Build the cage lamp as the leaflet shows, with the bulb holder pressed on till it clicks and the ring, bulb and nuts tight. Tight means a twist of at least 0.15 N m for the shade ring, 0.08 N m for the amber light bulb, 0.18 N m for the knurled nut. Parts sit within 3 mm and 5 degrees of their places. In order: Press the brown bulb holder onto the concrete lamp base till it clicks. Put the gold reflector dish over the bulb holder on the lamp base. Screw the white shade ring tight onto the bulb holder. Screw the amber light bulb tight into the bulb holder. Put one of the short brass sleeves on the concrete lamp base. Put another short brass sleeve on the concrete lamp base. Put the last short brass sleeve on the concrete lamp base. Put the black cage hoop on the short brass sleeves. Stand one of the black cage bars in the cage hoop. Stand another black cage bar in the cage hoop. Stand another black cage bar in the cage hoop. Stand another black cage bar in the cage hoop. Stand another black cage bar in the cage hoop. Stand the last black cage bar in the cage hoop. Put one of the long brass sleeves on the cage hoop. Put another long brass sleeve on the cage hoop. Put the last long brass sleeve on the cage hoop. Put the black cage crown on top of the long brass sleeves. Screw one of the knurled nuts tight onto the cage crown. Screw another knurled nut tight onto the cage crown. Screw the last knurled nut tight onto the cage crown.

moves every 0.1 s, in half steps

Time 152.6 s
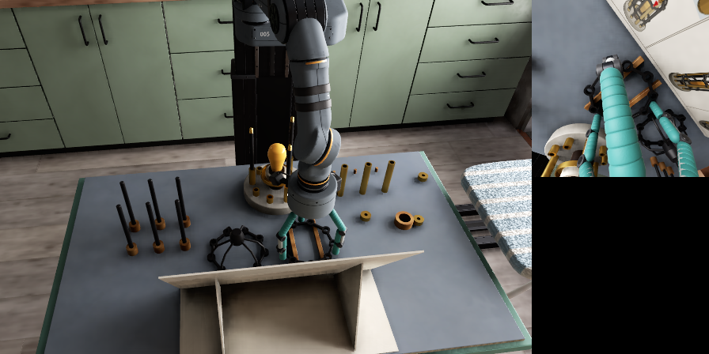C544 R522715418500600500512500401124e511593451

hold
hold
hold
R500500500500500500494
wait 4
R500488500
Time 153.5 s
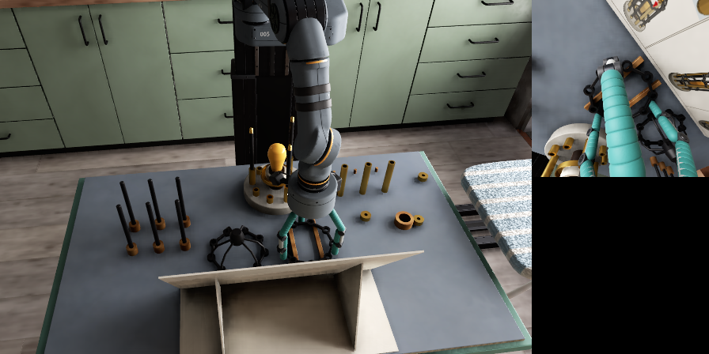C544 R522715418500600500512500401120e511593451

R500472500
R500448500
R500434500
R500444500
R500464500
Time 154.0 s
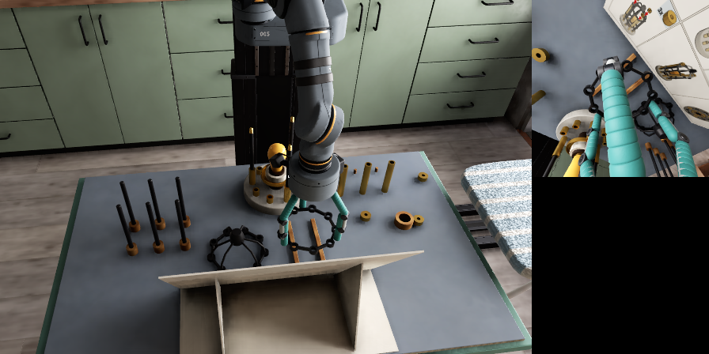C544 R522701418501600499512499401120e510582454

R500482500
hold
hold
hold
R500488500
R500470500
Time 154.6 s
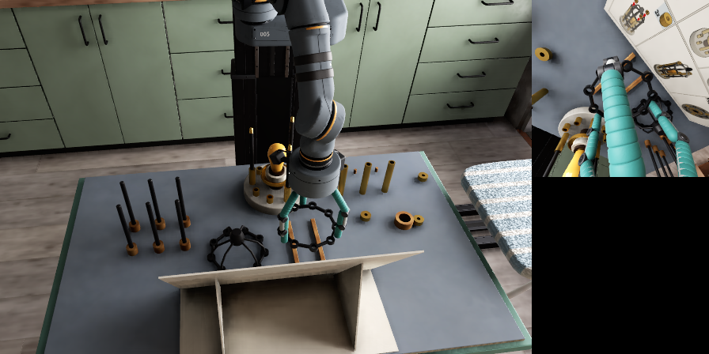C544 R522699418500600500512500401120e510580455

R500440500
R500418502
R498402502
R497396507500498502500
R491398523500494502500
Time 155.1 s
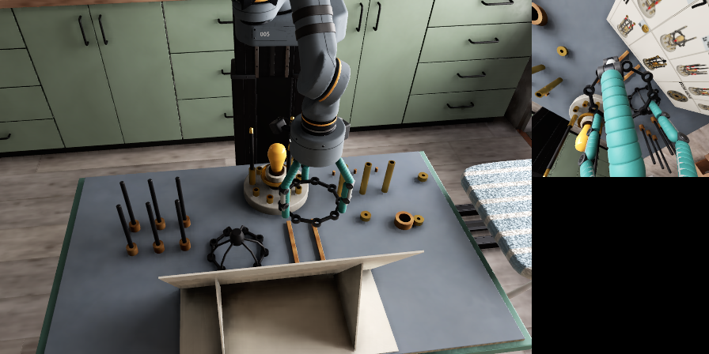C544 R522676418500600498513498401120e508565462

R486406544502492502500
R476424567502488500500e466438565
R468446585502484500500
R463466597504482499500
R462480601504480501500
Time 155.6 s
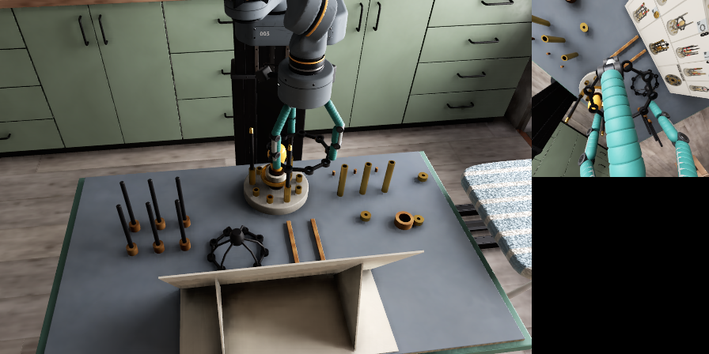C544 R515658437501600498525498403120e499547481

R462488603504480501500
R464492603504480501500
R467508588502484502500
R474524567502488500500
R486532538504492499500
